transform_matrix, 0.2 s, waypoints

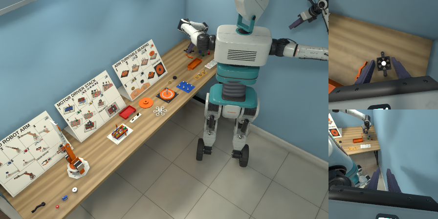R 211 -312 482, 44 37 -82, 64 -77 0, 25. L 545 399 20, 0 47 -88, 100 0 0, 64. Base. Camera -1495 154 1403, 67 17 -72, 20 -98 -4
right matrix: 0.628 0.642 0.439 0.211 0.526 -0.766 0.369 -0.312 0.574 -0.001 -0.819 0.482; gripper: 0.025
left matrix: 0.003 1.000 0.002 0.545 0.883 -0.004 0.469 0.399 0.469 0.000 -0.883 0.020; gripper: 0.064
base: 0.000 0.000 0.000

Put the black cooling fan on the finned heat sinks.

left matrix: 0.003 1.000 0.002 0.545 0.883 -0.004 0.469 0.398 0.469 0.000 -0.883 0.020; gripper: 0.039
